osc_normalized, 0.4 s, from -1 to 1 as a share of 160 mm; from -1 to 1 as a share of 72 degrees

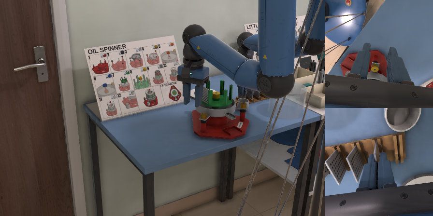R 408 -292 56, 0 0 -100, 35 94 0, 7. L 337 172 183, 0 0 -100, 99 17 0, 32. Base. Camera -423 1219 749, 59 -69 -42, -76 -65 -1

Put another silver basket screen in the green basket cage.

[0.000, 0.000, 0.024, 0.000, 0.000, 0.000, 1.00, 0.000, 0.000, 0.000, 0.000, 0.000, 0.000, 0.33, 0.000, 0.000, 0.000]
